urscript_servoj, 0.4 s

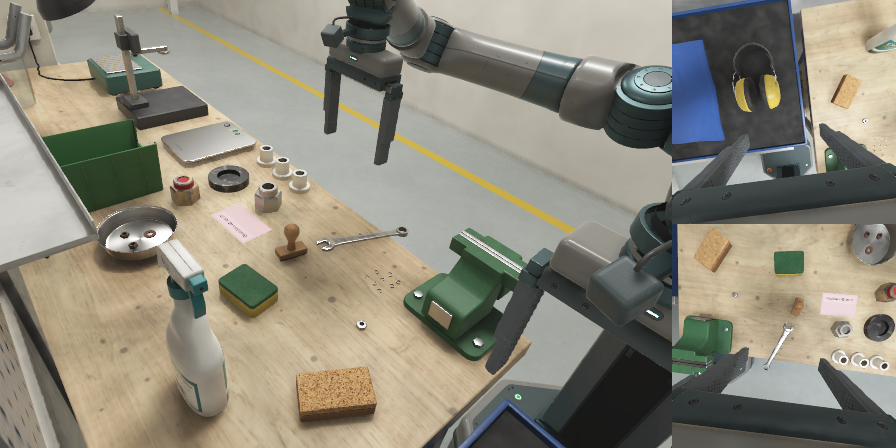R joints 65 85 -39 109 97 -115 25, 425 -570 240, 0 0 -100, 0 -100 0, 128. L joints 97 4 -75 74 93 -106 72, 631 -63 253, 0 0 -100, 0 -100 0, 128. Torso joints 741. Camera 937 -59 597, -55 -58 -61, -76 64 8
servoj([1.1265, 1.4859, -0.6735, 1.9085, 1.6910, -2.0091, 0.4324]) # right
rq_move(0) # right
servoj([1.6941, 0.0654, -1.3133, 1.2975, 1.6191, -1.8569, 1.2560]) # left
rq_move(0) # left
set_torso([0.741])

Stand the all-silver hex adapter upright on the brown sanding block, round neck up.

servoj([1.1138, 1.4923, -0.6808, 1.8867, 1.6771, -1.9929, 0.4185]) # right
rq_move(107) # right
servoj([1.6943, 0.0652, -1.3135, 1.2964, 1.6196, -1.8582, 1.2552]) # left
